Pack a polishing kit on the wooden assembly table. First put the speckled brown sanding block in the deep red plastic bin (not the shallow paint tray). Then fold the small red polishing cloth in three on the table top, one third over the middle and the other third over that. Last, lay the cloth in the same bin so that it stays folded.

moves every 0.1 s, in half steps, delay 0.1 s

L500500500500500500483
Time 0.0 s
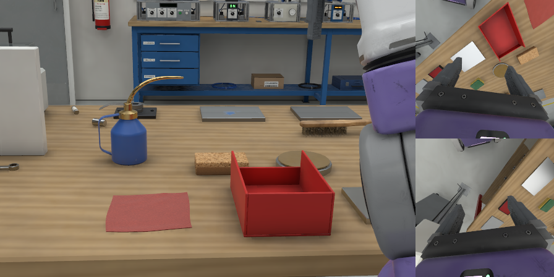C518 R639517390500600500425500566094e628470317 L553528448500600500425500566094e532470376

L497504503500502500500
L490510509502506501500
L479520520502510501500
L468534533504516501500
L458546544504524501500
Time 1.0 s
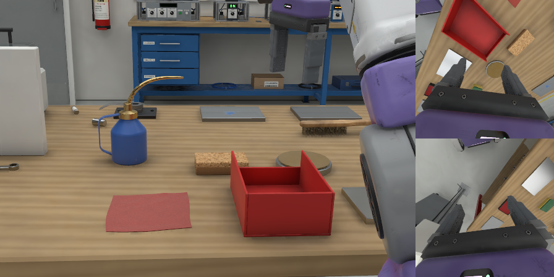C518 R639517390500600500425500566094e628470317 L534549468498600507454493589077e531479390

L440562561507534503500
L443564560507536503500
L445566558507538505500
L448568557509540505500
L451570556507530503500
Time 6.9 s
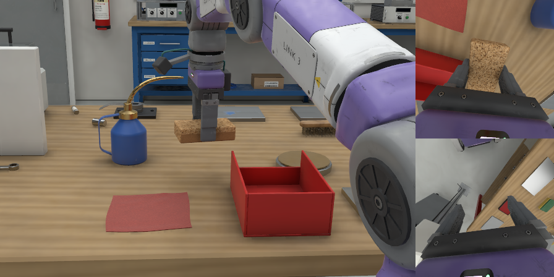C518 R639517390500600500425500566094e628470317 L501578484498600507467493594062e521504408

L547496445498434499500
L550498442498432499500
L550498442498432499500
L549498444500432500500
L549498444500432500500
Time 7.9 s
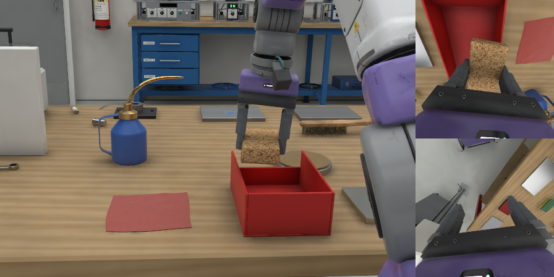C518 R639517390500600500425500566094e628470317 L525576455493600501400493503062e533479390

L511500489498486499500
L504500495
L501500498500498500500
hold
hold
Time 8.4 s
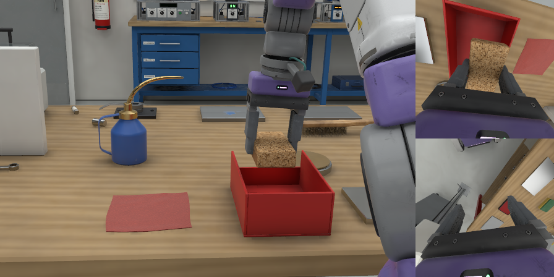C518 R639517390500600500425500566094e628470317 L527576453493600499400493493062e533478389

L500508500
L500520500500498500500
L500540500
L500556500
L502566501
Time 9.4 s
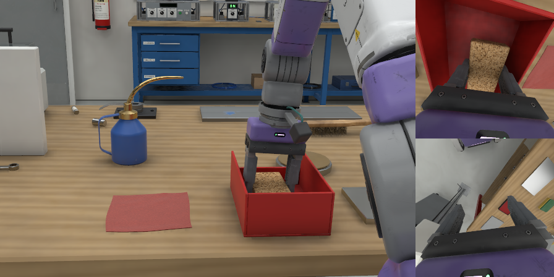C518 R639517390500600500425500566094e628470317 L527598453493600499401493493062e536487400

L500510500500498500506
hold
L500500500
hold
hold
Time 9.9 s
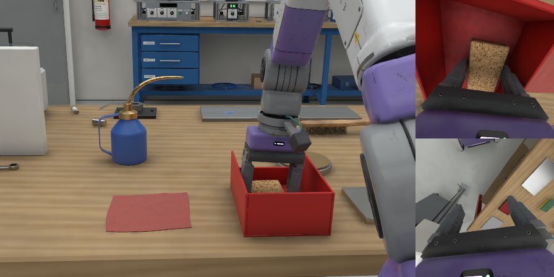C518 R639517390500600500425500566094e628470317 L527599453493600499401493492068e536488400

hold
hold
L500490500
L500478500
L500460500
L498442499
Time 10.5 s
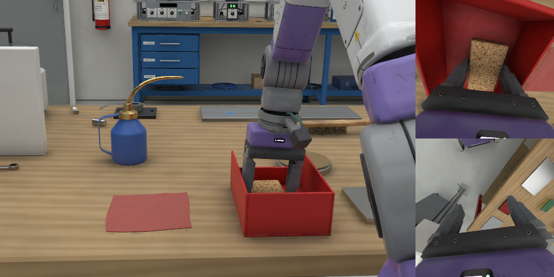C518 R639517390500600500425500566094e628470317 L527596453493600499401493492068e535485398

L498422499
L494414500500500500460
L463432496501502498460
L430460492500502496460
L409484491500500494465
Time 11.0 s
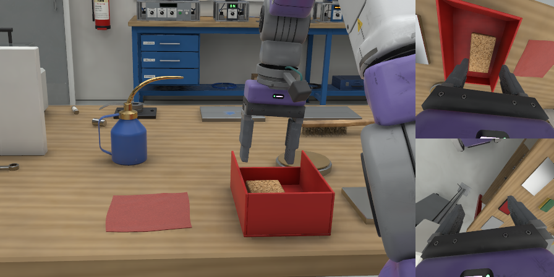C518 R639517390500600500425500566094e628470317 L522577452494600500400494493054e530478389

L405498491500500494500
L406504489500500496500
L410510489500502496500
L428524492501502496500
L451538494501500498500
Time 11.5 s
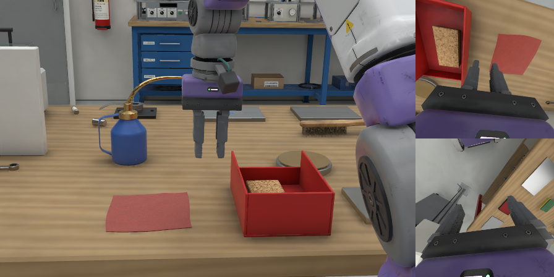C518 R639517390500600500425500566094e628470317 L496578450499600500400499493026e522482391

L475534497
L492524499
L500512500
hold
hold
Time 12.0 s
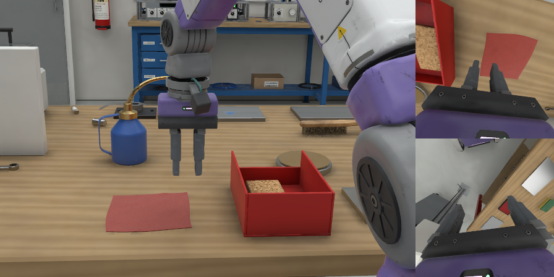C518 R639517390500600500425500566094e628470317 L492584450500600500400500493026e521485393

L500500500
L500502500
L500510500
L500524500
L499546497
L499562497
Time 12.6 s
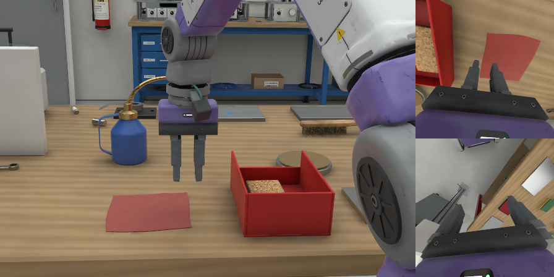C518 R639517390500600500425500566094e628470317 L492588450500600500400500493026e521486395

L499562497
L501550498
L500534500
L500522500
hold
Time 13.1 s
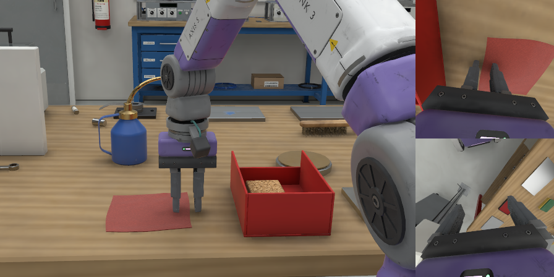C518 R639517390500600500425500566094e628470317 L492602449500600500400500493026e519494400

L500502500
hold
hold
L500502500
L500504500
hold
hold
L500506500
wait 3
L500506500501500498474
L501506498
hold
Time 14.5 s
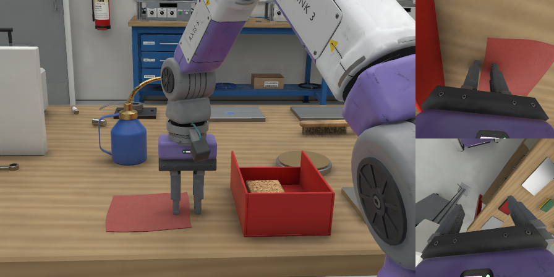C518 R639517390500600500425500566094e628470317 L492602449500600501400500493026e519493400

hold
hold
hold
hold
hold
L503506499
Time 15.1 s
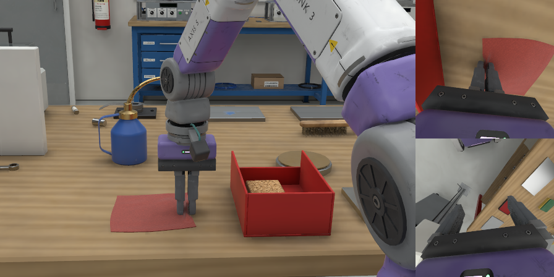C518 R639517390500600500425500566094e628470317 L491602449500600500400500493002e519493400

hold
hold
L498494499499500497500
L496486499500502494500
L487472499501502487500
L479462498500500483500
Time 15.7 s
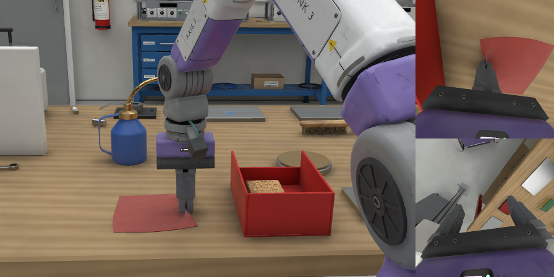C518 R639517390500600500425500566094e628470317 L491600449503600500400503494002e517493399

L473468498502498477500
L469482497504500474500
L463498496503500471500
L458508497501500468500
L465516497503500469500
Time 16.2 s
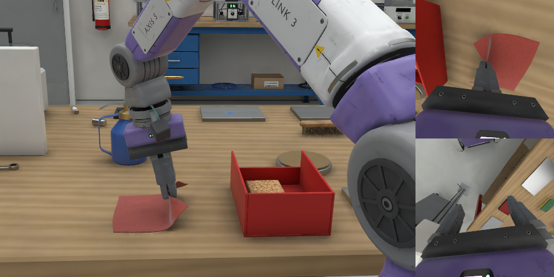C518 R639517390500600500425500566094e628470317 L482595448526597501404526493002e505500398

L471522497503500475500
L481522499502500484500
L490516498502500490514
hold
hold
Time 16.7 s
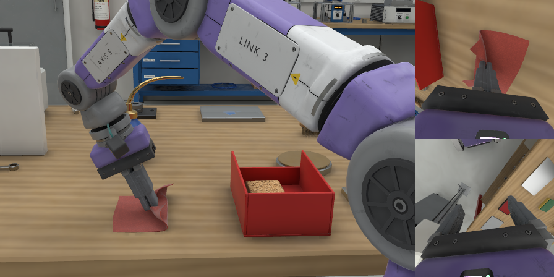C518 R639517390500600500425500566094e628470317 L476599448542591503410542494004e497511398

hold
L497500501
L491494501
L481488499499500502510
L465476497498500516500
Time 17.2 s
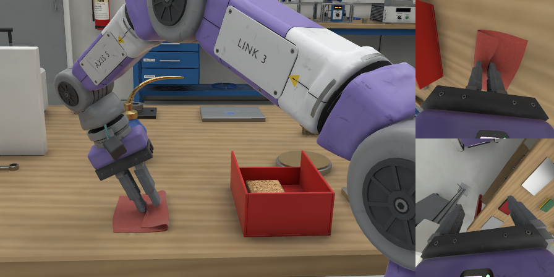C518 R639517390500600500425500566094e628470317 L475598448542591503409542494023e497511398

L455466495498500533500
L452460497497500546500
L455462495496500550500
L465470497495500541500
L479480498496500526500
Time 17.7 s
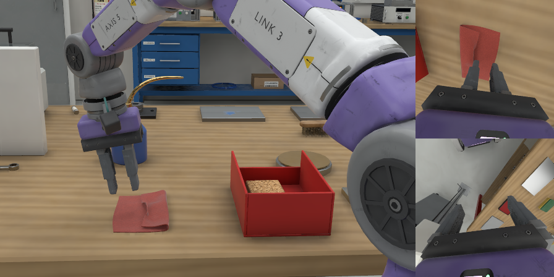C518 R639517390500600500425500566094e628470317 L463589447509600501401509494026e506499397

L490492498499500513500
hold
hold
hold
L501510503
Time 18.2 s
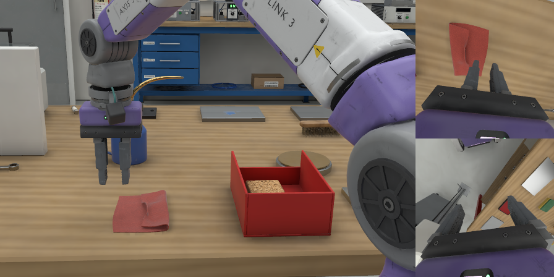C518 R639517390500600500425500566094e628470317 L461588447500600500400500494026e507497397

L503522503500498500500
L504538501500494500500
L504552501500492500500
L504552501
L502544501
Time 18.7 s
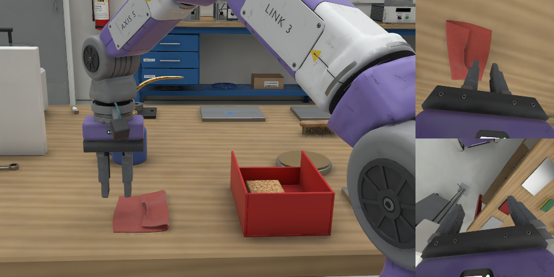C518 R639517390500600500425500566094e628470317 L462597447500600500401500490026e506502400

L500530500
L500518500
L500508500
hold
hold
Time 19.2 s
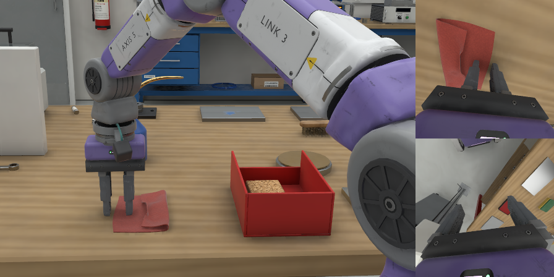C518 R639517390500600500425500566094e628470317 L462602447500600501401500489026e506504400

L500506500498500499474
hold
L501506498
hold
hold
hold
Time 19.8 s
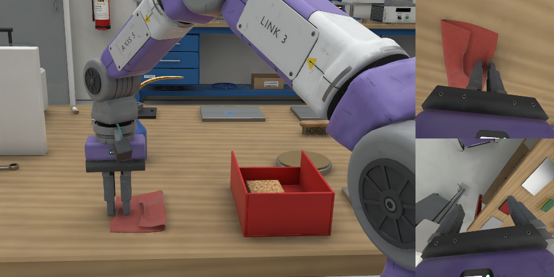C518 R639517390500600500425500566094e628470317 L463602447501600500401501489003e506504401

hold
hold
hold
L502494501499500504500
L504484500499500508500
L513470501499500513500
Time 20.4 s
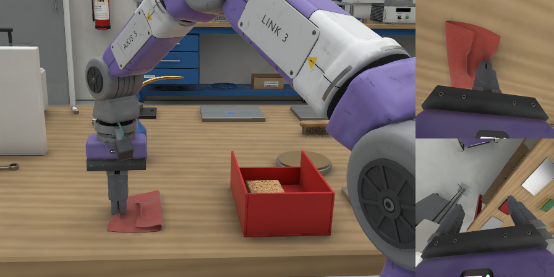C518 R639517390500600500425500566094e628470317 L463601447499600500401499489002e506504401

L523462502498500516500
L531468503496500522500
L537482504494500526500
L543496506496500528500
L545504506497500531500
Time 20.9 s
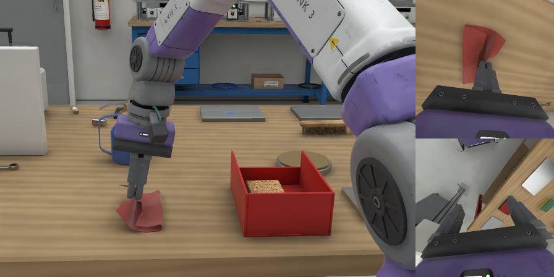C518 R639517390500600500425500566094e628470317 L472595448477597497403477490002e521493401

L538514506496500528500
L531522503497500525500
L520520503497500518500
L512512502498500510514
hold
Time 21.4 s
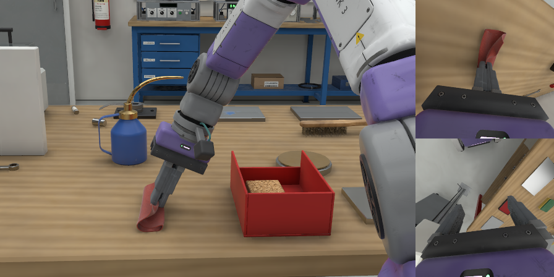C518 R639517390500600500425500566094e628470317 L479599449459591496410458490002e535495406

L501502498499500502500
hold
L500500500
hold
hold
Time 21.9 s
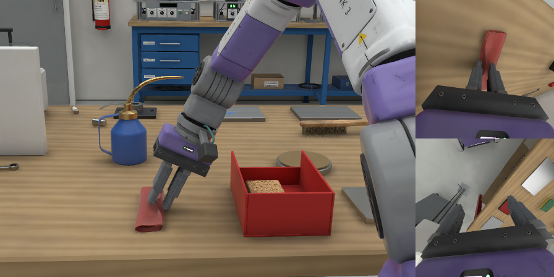C518 R639517390500600500425500566094e628470317 L479599449458591495410458490016e535495406

L508496501
L516488502501500496540
L511478500503500482540
L500470500503500465540
L482468497505500455540
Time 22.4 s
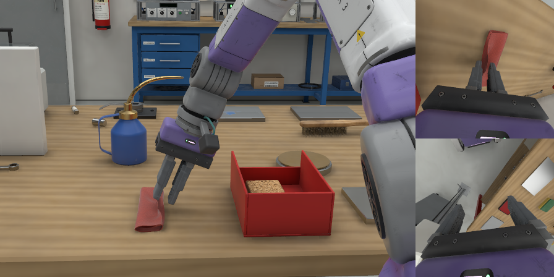C518 R639517390500600500425500566094e628470317 L481595449466594496406466490016e533492404

L475468497506500451540
L479474498507500460539
L487484501506500474500
L496494500502502488500
hold
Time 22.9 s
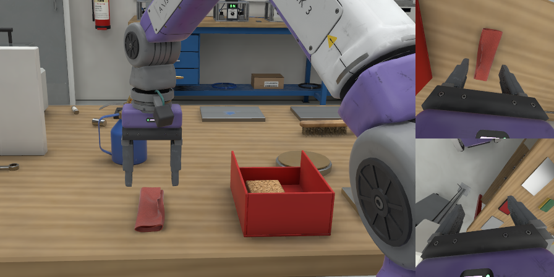C518 R639517390500600500425500566094e628470317 L477589449500600500401500490067e515492397

hold
L498500499
hold
L500508500
L499520502
L499536504500502500500
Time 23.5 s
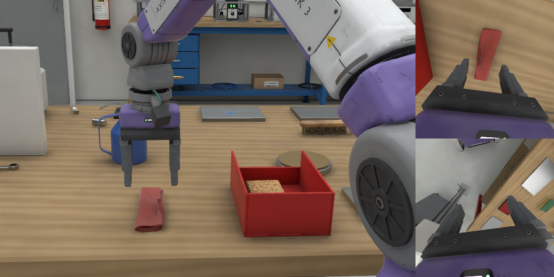C518 R639517390500600500425500566094e628470317 L477590449500600500400500490067e514493397

L498548506
L499548504500502500500
L499538502
L500526500
L501518498
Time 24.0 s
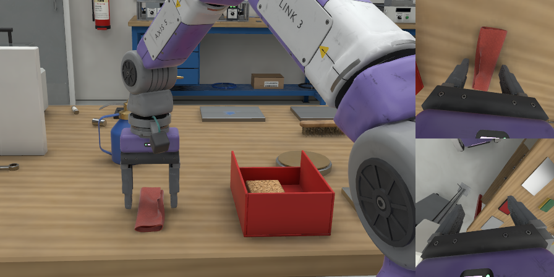C518 R639517390500600500425500566094e628470317 L476601449500600500400500491067e513499401

L501510498
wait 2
L500502500500500500460
L501502498500500500460
L501502498500500500460
hold
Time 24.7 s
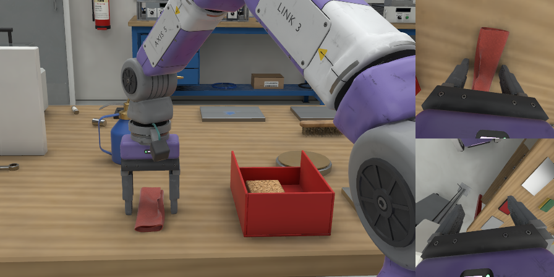C518 R639517390500600500425500566094e628470317 L476602449500600500400500491067e513499401

L501502498500500500460
L500502500500500500460
L500502500500500500490
L500502500500500500490
L500502500500500500494
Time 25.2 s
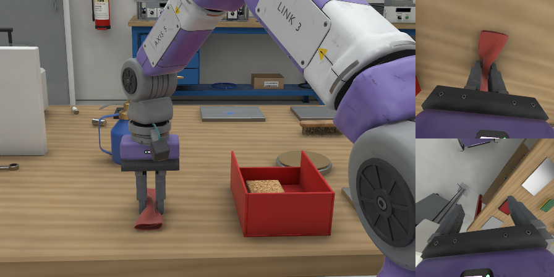C518 R639517390500600500425500566094e628470317 L476602449500600500400500491013e513499401

L500502500500500500494
L497502501500500500490
L499502502500500500492
hold
hold
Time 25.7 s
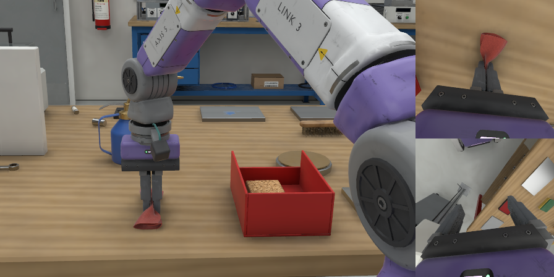C518 R639517390500600500425500566094e628470317 L477602449500600500400500491007e513499401

L502492501
L504480500
L506458500
L510438502
L512422502
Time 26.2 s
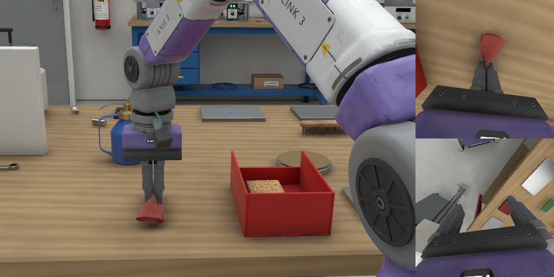C518 R639517390500600500425500566094e628470317 L478594449500600500400500491007e515494398

L518416503
L531418503
L548428503
L571452506
L591476509
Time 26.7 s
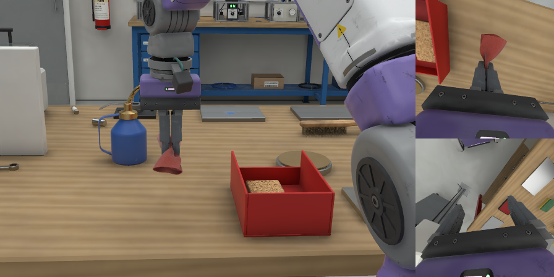C518 R639517390500600500425500566094e628470317 L489574450500600500400500491007e521482390

L601492511
L601500511
L602504509
L603506510
L602506509
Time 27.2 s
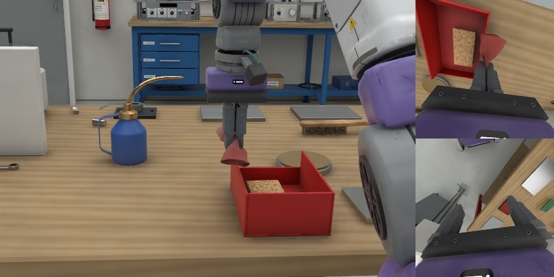C518 R639517390500600500425500566094e628470317 L517574452500600500400500491007e528478388

L599504510
L586504510501502498500
L571504506
L550502504
L531500503
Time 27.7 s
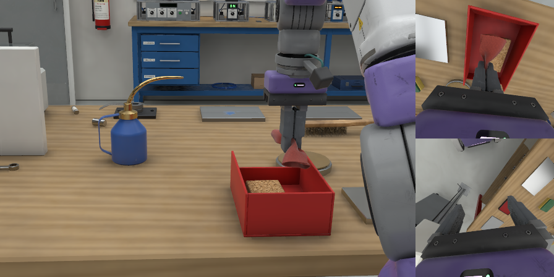C518 R639517390500600500425500566094e628470317 L538575454500600500400500492007e535478389

L513500501
hold
L500500500
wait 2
L500508500
L498518499
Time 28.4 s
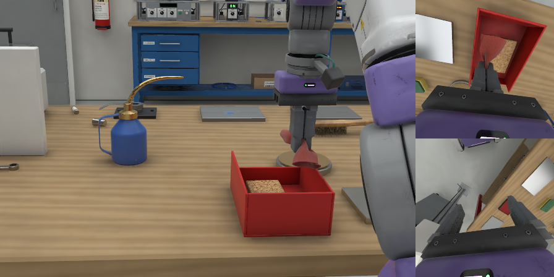C518 R639517390500600500425500566094e628470317 L540576454500600500400500492007e536478390

L499536497499502502500
L501556496
L504566495500502500500
L505566498
L503560499
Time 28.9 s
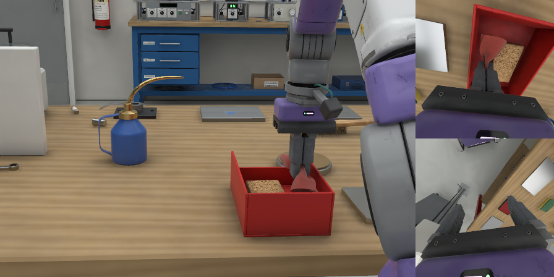C518 R639517390500600500425500566094e628470317 L541590453500600500400500494007e537483396

L502554501
L500544500
L500530500500500500521
L500516500
L496506500
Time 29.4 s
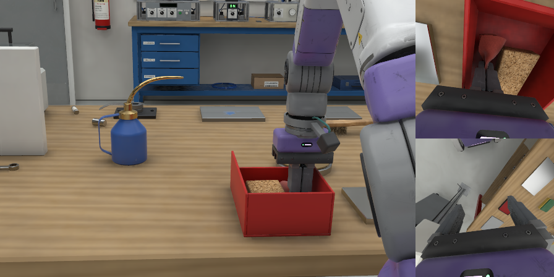C518 R639517390500600500425500566094e628470317 L541600453500600500400500494007e539488400

L496500500
L497496501
L500492500
L500486500
L501478498
